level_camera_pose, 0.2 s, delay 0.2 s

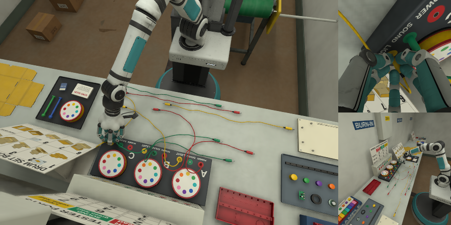R -303 747 196, -29 81 -51, -40 -58 -71, 18, tips 0 -16 147, 15 -5 146, 10 14 147, -11 14 147, -15 -5 146. Base. Camera 819, -5 92 39, 100 6 0
R424687299471581449460442429018t500500500i500500500m500500500r500500500l500500500 B500500500

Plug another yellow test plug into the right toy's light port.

R425688300472582450460443428002m487497495r515497494
